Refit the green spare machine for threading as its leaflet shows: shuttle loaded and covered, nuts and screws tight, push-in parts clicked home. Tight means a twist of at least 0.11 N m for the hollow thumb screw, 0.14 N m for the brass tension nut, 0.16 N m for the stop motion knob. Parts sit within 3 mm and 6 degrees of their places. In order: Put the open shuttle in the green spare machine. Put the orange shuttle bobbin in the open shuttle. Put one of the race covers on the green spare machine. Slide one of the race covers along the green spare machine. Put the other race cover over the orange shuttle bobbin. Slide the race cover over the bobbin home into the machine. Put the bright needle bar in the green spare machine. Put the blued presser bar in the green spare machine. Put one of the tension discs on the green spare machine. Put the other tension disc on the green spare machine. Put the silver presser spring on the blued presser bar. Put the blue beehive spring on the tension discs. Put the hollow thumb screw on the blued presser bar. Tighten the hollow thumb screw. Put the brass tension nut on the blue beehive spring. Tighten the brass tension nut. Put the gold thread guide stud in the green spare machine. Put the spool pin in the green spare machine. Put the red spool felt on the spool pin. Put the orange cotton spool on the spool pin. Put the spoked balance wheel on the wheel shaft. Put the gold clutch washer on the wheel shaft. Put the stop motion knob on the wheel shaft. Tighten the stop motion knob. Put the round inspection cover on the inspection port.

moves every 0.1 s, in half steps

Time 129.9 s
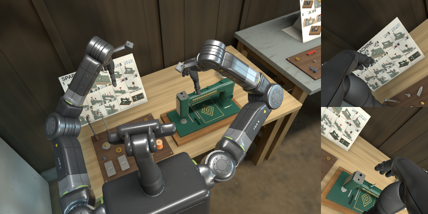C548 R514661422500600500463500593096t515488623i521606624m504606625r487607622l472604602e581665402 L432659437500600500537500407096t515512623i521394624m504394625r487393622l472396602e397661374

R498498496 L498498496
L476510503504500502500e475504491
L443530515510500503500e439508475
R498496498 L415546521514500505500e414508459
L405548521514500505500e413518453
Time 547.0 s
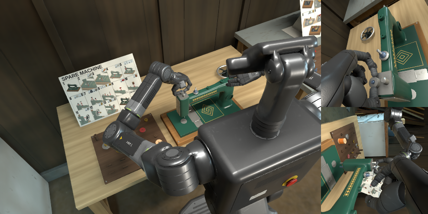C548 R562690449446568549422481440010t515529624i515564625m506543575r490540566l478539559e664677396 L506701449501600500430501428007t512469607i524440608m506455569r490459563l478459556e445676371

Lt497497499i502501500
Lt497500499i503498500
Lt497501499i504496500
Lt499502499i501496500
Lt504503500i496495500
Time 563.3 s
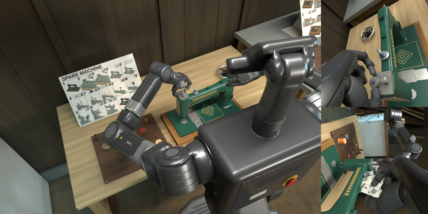C548 R562691449446568549422481440010t515529624i515564625m506543575r490540566l478539559e664677396 L506701449501600500430500428012t514472607i522434608m506455569r490459563l478459556e445676371

Lt505498499i495503499
Lt502494498i500507498
Lt501491498i501509498
Lt499493498
Lt498493498i501506498
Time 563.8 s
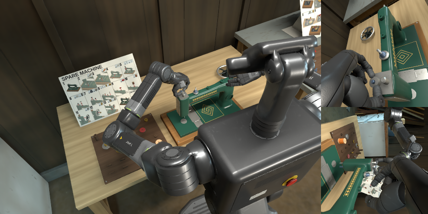C548 R562690449446568549422481440010t515529624i515564625m506543575r490540566l478539559e664677396 L505701449501600500430501428008t519470607i518438608m506455569r490459563l478459556e445676371

L500500498t497493498i502506498
Li503507498
Lt496493497i504507497
Lt496492497i504507497
Lt496491497i503507497
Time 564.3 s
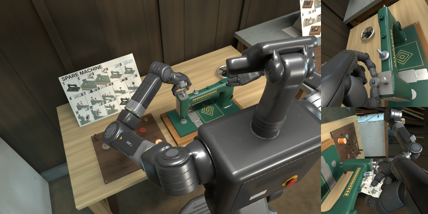C548 R562690449446568549422481440010t515529624i515564625m506543575r490540566l478539559e664677396 L506701449501600500430501428007t513470607i523439608m506455569r490459563l478459556e445676371

Li502508498
Lt499491498
Lt498498500i503500500
Lt497501500i503497500
Li503496500
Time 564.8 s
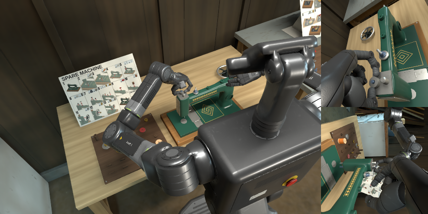C548 R562690449446568549422481440010t515529624i515564625m506543575r490540566l478539559e664677396 L506701449501600500430501428006t507469607i529440608m506455569r490459563l478459556e445676371

Lt501502499i499495500
Lt507503500i494495500
Lt511503500i490496500
Lt511502500i490497500
Lt507499499i494501499
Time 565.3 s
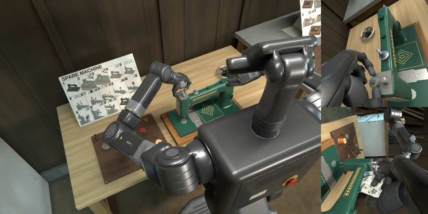C548 R562690449446568549422481440010t515529624i515564625m506543575r490540566l478539559e664677396 L506701449501600500430501428013t518472607i519434608m506455569r490459563l478459556e445677371

Lt503496499i498506499
Lt501493498i501509498
Lt499492498i501508498
Li501506498
Lt498493498i502506498
Lt497493498
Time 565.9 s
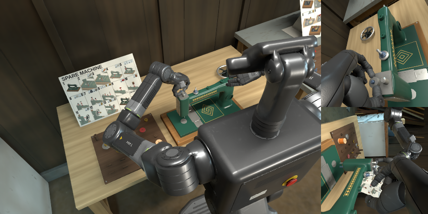C548 R562690449446568549422481440010t515529624i515564625m506543575r490540566l478539559e664677396 L506701449501600500430501428008t518470607i518438608m506455569r490459563l478459556e445676371

Lt496493497i503507497
Lt496492497i504507497
Lt496491497
Li502508497
Lt499491498i501507498
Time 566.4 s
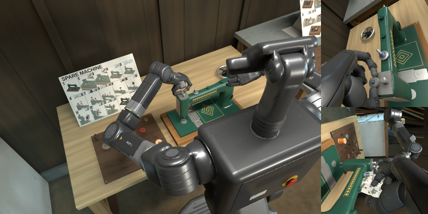C548 R562690449446568549422481440010t515529624i515564625m506543575r490540566l478539559e664677396 L506701449501600500430501428006t511469607i525440608m506455569r490459563l478459556e445677371

Lt498498500i503501500
Lt496500500i503498500
Lt496501499i504496500
Lt498502499i501496500
Lt504503499i496495500
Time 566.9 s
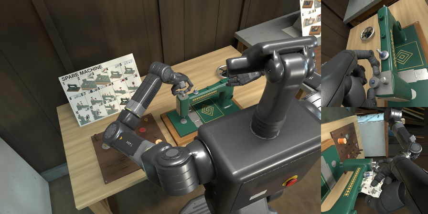C548 R562690449446568549422481440010t515529624i515564625m506543575r490540566l478539559e664677396 L506701449501600500430501428008t506470607i530438608m506455569r490459563l478459556e445677371

Lt510503500i491496500
Lt512502500i489497500
Lt509500500i492500500
Lt505497499i497504499
Lt501494498i500508498
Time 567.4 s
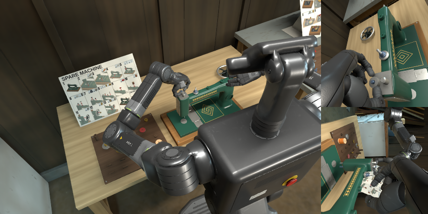C548 R562690449446568549422481440010t515529624i515564625m506543575r490540566l478539559e664677396 L506701449501600500430501428012t519472606i518435608m506455569r490459563l478459556e445676371

Lt500492498i501509498
Lt499493498
Lt498493498i501506498
Lt497493498i502506498
Lt497493498i504506498
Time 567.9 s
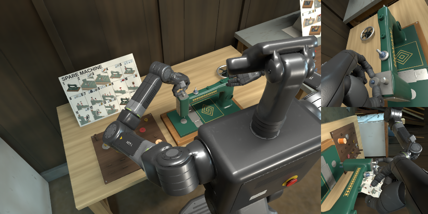C548 R562690449446568549422481440010t515529624i515564625m506543575r490540566l478539559e664677396 L506701449501600500430501428008t517470607i518438608m506455569r490459563l478459556e445676371

Lt496492497i504507497
Lt497492497i504507497
Lt497491497
Lt498491497i502508497
Lt499491498
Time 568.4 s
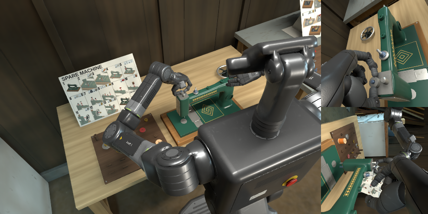C548 R562690449446568549422481440010t515529624i515564625m506543575r490540566l478539559e664677396 L506701449501600500430501428006t511469607i525440608m506455569r490459563l478459556e445676371

Lt497499500i503500500
Lt496501500i503496500
Lt497502499i502495500
Lt502503499i498495500
Lt508503500i493495500
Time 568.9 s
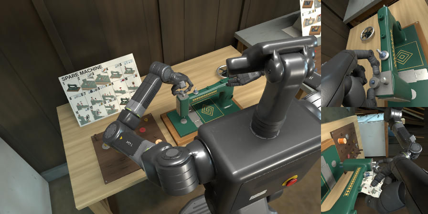C548 R562691449446568549422481440010t515529624i515564625m506543575r490540566l478539559e664677396 L506701449501600500430501428008t506470606i529437608m506455569r490459563l478459556e445677371

Lt512503500i489496500
Lt511501500i491499500
Lt507499500i495502500
Lt502495499i499507499
Lt500492498i501509498
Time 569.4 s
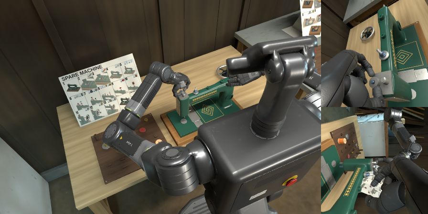C548 R562690449446568549422481440010t515529624i515564625m506543575r490540566l478539559e664677396 L506701449501600500430501428012t519472607i518435608m506455569r490459563l478459556e445676371

Lt498492498i501508498
hold
Lt498493498i502506498
Lt497493497i503506497
Lt496492497i503507497
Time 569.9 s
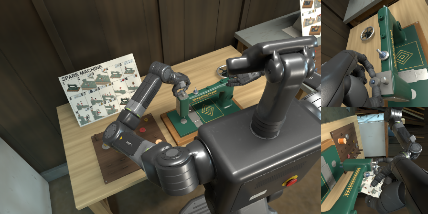C548 R562690449446568549422481440010t515529624i515564625m506543575r490540566l478539559e664677396 L506701449501600500430501428008t516470607i520438608m506455569r490459563l478459556e445676371

Lt496492497i504507497
Lt496491497i503508497
Li502508497
Lt499491498
Lt497498500i502501500
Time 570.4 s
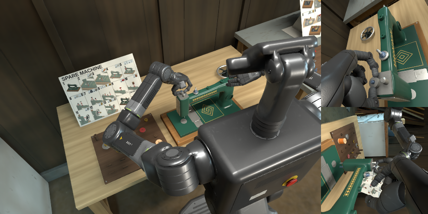C548 R562690449446568549422481440010t515529624i515564625m506543575r490540566l478539559e664677396 L506701449501600500430501428005t509468607i526441608m506455569r490459563l478459556e445676371

Lt496501500i503498500
L498500500i504496500
Lt500502499i501495500
Lt506503500i496495500
Lt510503500i490496500
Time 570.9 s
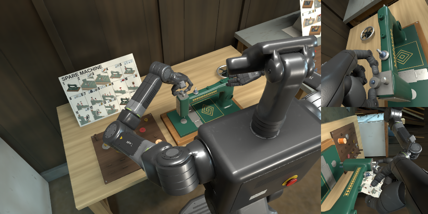C548 R562691449446568549422481440010t515529624i515564625m506543575r490540566l478539559e664677396 L506702449501600500430501428011t510471607i527435608m506455569r490459563l478459556e445677371

Lt512502500i489497500
Lt508500499i493501499
Lt504496499i497505499
Lt501493498i501509498
Lt500492498i501509498
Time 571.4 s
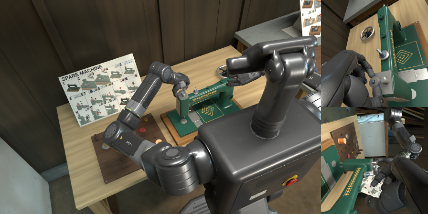C548 R562690449446568549422481440010t515529624i515564625m506543575r490540566l478539559e664677396 L506702449501600500430501428009t519471606i518438608m506455569r490459563l478459556e445677371

Lt498493498
Li502506498
Lt497493498
Lt496493498i503506498
Lt496492497i503507497
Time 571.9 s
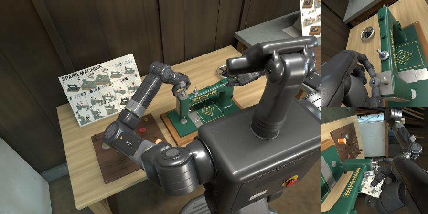C548 R562690449446568549422481440010t515529624i515564625m506543575r490540566l478539559e664677396 L506701449501600500430501428008t516470607i520439608m506455569r490459563l478459556e445676371

Lt496491497i503507497
Lt497491497i503508497
hold
Lt499491497
Lt497499500i503499500
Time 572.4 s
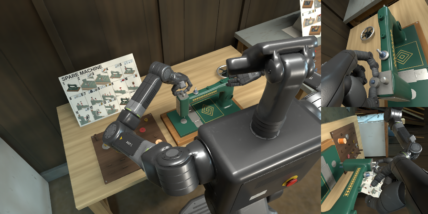C548 R562690449446568549422481440010t515529624i515564625m506543575r490540566l478539559e664677396 L506701449501600500430501428005t510469607i527441608m506455569r490459563l478459556e445676371

Lt495501500i504497500
Lt497502500i502496500
Lt503503499i498495500
Lt509503500i492495500
Lt512503500i489496500
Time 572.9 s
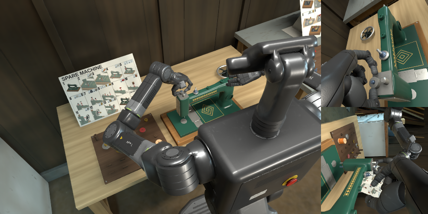C548 R562691449446568549422481440010t515529624i515564625m506543575r490540566l478539559e664677396 L506702449501600500430501428011t510471607i526435608m506455569r490459563l478459556e445677371

Lt509501500i491499500
Lt506498499i496503499
Lt502494498i500508498
Lt500492498i501509498
Lt499493498i501507498
Lt498493498
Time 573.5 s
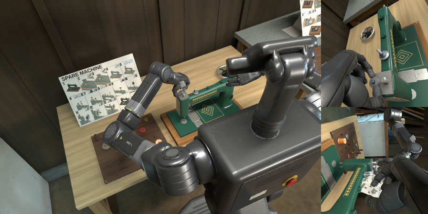C548 R562690449446568549422481440010t515529624i515564625m506543575r490540566l478539559e664677396 L506701449501600500430501428009t519471607i518438608m506455569r490459563l478459556e445676371

Lt497493498i502506498
Lt496493498i503506498
Lt496492498i504507498
Lt496492497i504507497
Lt496491497i503508497
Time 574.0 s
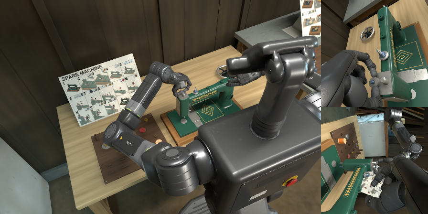C548 R562690449446568549422481440010t515529624i515564625m506543575r490540566l478539559e664677396 L506701449501600500430501428007t515470607i523439608m506455569r490459563l478459556e445676371

Lt496491497
Lt496491497i500507497
Lt494498499i502500500
Lt494500499i504497500
Lt494501499i503496500
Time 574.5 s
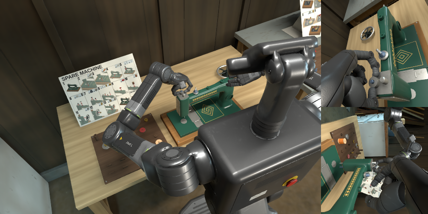C548 R562690449446568549422481440010t515529624i515564625m506543575r490540566l478539559e664677396 L505701449501600500430501428006t507469607i529440608m506455569r490459563l478459556e445677371

Lt500502499i500495500
Lt506503500i494495500
Lt512503500i490495500
Lt512502500i490497500
Lt508499500i494501500
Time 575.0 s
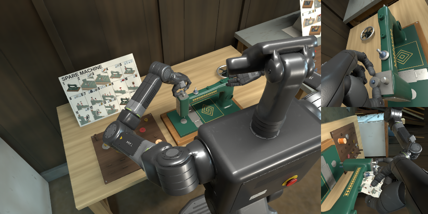C548 R562690449446568549422481440010t515529624i515564625m506543575r490540566l478539559e664677396 L506701449501600500430501428013t518473607i519433608m506455569r490459563l478459556e445676371

Lt503496499i498506499
Lt500492498i500509498
Lt498492498i501509498
hold
Lt498493498i502506498
Lt497493497i503506497
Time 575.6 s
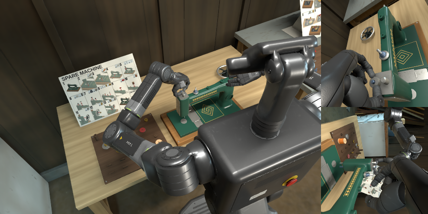C548 R562690449446568549422481440010t515529624i515564625m506543575r490540566l478539559e664677396 L506701449501600500430501428008t518470607i519438608m506455569r490459563l478459556e445676371

Lt496493497i504507497
Lt495492497
Li503507497
Lt495491497i502508497
hold
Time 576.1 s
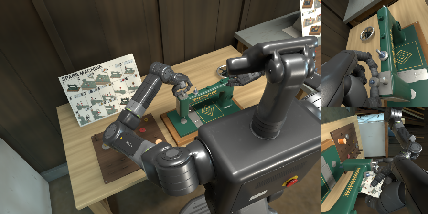C548 R562690449446568549422481440010t515529624i515564625m506543575r490540566l478539559e664677396 L506701448501600500430501428006t513469607i526441608m506455569r490459563l478459556e445677371

Lt498492498i500506498
Lt497495499i500502499
Lt495499499i503498500
Lt494501499i504496500
Lt497502499i501495500
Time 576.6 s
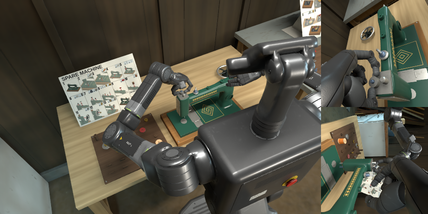C548 R562690449446568549422481440010t515529624i515564625m506543575r490540566l478539559e664677396 L506702449501600500430501428007t507469607i530439608m506455569r490459563l478459556e445677371

Lt504503499i496495500
Lt509503500i491495500
Lt510502500i490497500
Lt499500500i501500500
Lt501501500i498499500m500501504r500500502l500501501
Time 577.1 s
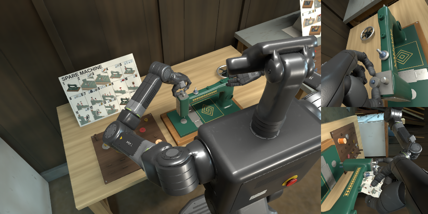C548 R562690449446568549422481440010t515529624i515564625m506543575r490540566l478539559e664677396 L506701449501600500430501428012t513472607i523434608m506455569r490459563l478459556e445676371

Lt502501500i497498500m500501505l500500502
Li495499500l500500502
Lt502503500i497497500r500501502l500501502
L498500498
hold
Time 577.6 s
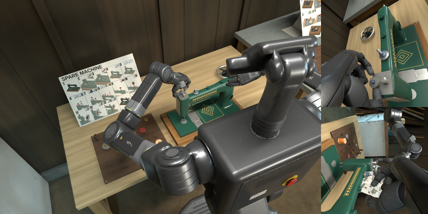C548 R562691449446568549422481440010t515529624i515564625m506543575r490540566l478539559e664677396 L506702449501600500430501428017t517476607i517430608m506456574r490460566l478461559e445677371

hold
L498500496
hold
L500500498
L500500498
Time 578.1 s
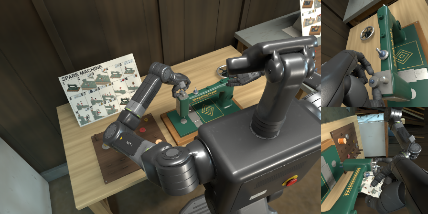C548 R562690449446568549422481440010t515529624i515564625m506543575r490540566l478539559e664677396 L506702449501600500430501428018t517476607i517430608m506456574r490460566l478461559e445677371

hold
hold
L498500498
hold
hold
L498500498i499500500
L498502498
hold
L498498498
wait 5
Li500501500
Lt501495500i501505500
hold
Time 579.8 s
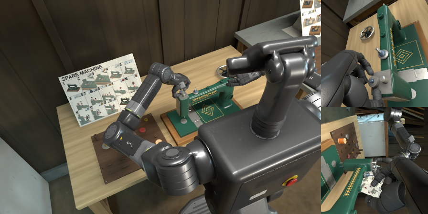C548 R562690449446568549422481440010t515529624i515564625m506543575r490540566l478539559e664677396 L505703449501600500430501428016t517475607i517432608m506456574r490460566l478461559e445677371

L500498496i501505500
Li500505500
L500500498t500501500i500505500
Lt499504499i500505500
L498502498t500500499i500501499
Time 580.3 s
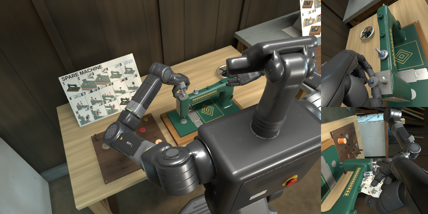C548 R562690449446568549422481440010t515529624i515564625m506543575r490540566l478539559e664677396 L506703449501600500430501428010t517473607i518439608m506456574r490460566l478461559e446677371

Lt500496498i500503498m500500498r500500498l501500498
Lt501492498i501505497m500500497r500500497
Li501505498m500500497l501499497
Lt501494498i501506498m500500497r500500497
L500502498i501507498m500500497r500500497l500500498
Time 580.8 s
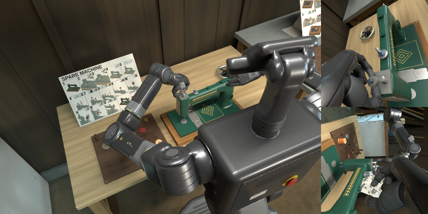C548 R562690449446568549422481440010t515529624i515564625m506543575r490540566l478539559e664677396 L505703449501600500430501428007t518470606i518439607m507456571r491460563l479460556e445677371

Lm500500497l500500498
L500502498m500500497r500500497l500500498
hold
Lm500500497r499500497l500499498
hold
Lm500500497r500499498l500499498
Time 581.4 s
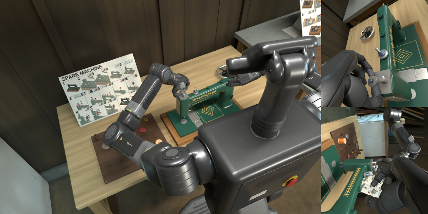C548 R562690449446568549422481440010t515529624i515564625m506543575r490540566l478539559e664677396 L505703449501600500430501428007t518469606i518438607m507456565r490460558l479459553e445677371

L500500498
hold
L500502498m500499499r499499499l500499499
hold
hold
Lr500498499
hold
hold
L500500498
hold
L500502498
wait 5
L500500498
hold
hold
L500502498500504500500
L500502498500514500500
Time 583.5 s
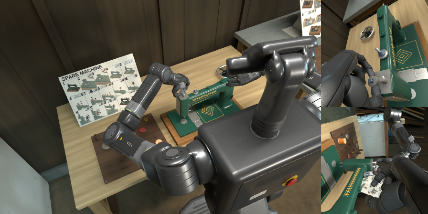C548 R562690449446568549422481440010t515529624i515564625m506543575r490540566l478539559e664677396 L505703449501600500430501429007t518469606i518438607m507455563r490457556l478458551e445677371

L500502498500526500500
L500500498500532500500
L500502498500532500500
L500502498500532500500
L500502496500534502500
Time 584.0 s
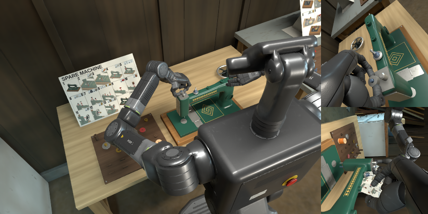C548 R562690449446568549422481440010t515529624i515564625m506543575r490540566l478539559e664677396 L506703449501600500416501446007t520469606i518438607m507455563r490457556l478458551e447676373

L500502496500534502500
L498502496500534500500
L498498498500494500500
Lt496495498
hold
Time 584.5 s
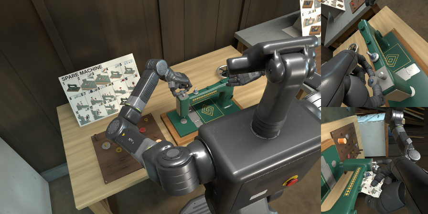C548 R562691449446568549422481440010t515529624i515564625m506543575r490540566l478539559e664677396 L506703449500600500409501458007t520469606i518438608m507455563r490457556l478458551e448675374

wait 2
L498498500t499497499i501505498
Lt499499499i500502499
Lt500501500i500499500
Lt500501500i500499500
Lt500502500i500498500
Lt500503501i500498500
Lt499504501i499497500
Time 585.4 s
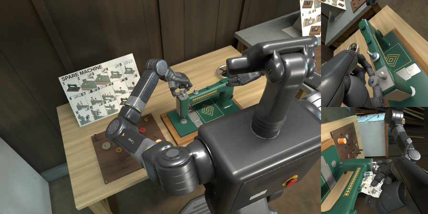C548 R562690449446568549422481440010t515529624i515564625m506543575r490540566l478539559e664677396 L506703449500600500410501457011t519472607i518436608m507455563r490457556l478458551e448675374

Lt499503500
Lt499502499i500499500
hold
Lt500499500
Lt500499500
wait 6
L500500496500498500500
Li499500500
L498498496500498500500
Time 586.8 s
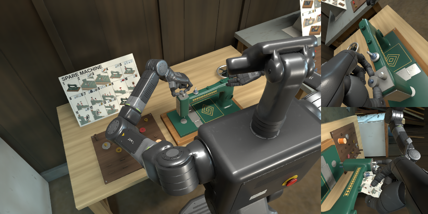C548 R562690449446568549422481440010t515529624i515564625m506543575r490540566l478539559e664677396 L506703449501600500410501456013t518473606i517434608m507455563r490457556l478458551e448675374

L498498496500498500500
hold
L498500498
hold
hold
L498498498
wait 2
Lt499497500i500503500m500501512r500503510l501503509
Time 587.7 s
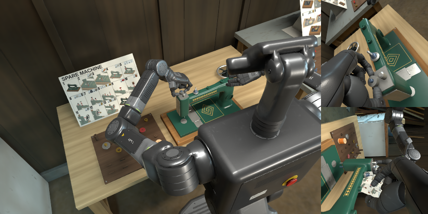C548 R562690449446568549422481440010t515529624i515564625m506543575r490540566l478539559e664677396 L506703449501600500411501455014t518473606i517434608m507455563r490457556l478458551e448675374

Lt499495500i500505500
hold
Lt500498500i500499500r500500503
Lt500499499i500502499m499500500
L498502498t500496498i501505498m500500497r500500498l500500497
Lt500494497i501507497r500500497
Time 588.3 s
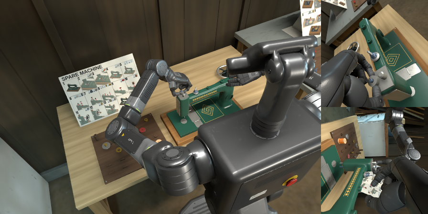C548 R562690449446568549422481440010t515529624i515564625m506543575r490540566l478539559e664677396 L506703449501600500411501455008t518470606i518437607m506456574r490460566l479461559e448675374

Lm500500497l501500497
L498502496t500493497i501507497m500500497r500500497l501499497
Lm500500497r500500497
Li501507498m500500497l500500498
Lt501494498m500500497r500500497l500500498
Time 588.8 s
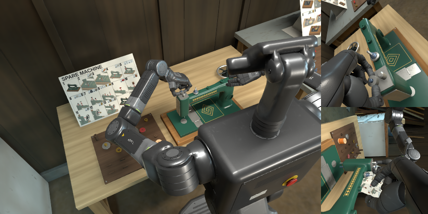C548 R562690449446568549422481440010t515529624i515564625m506543575r490540566l478539559e664677396 L506703449501600500411501455007t517469606i518437607m506456568r490460561l479460554e447675374

L498502498
Lm500500497r500499497l500499498
hold
Lm500500497r500499498l500499498
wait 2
Lm500499499r500499499l500499499
L498500498
hold
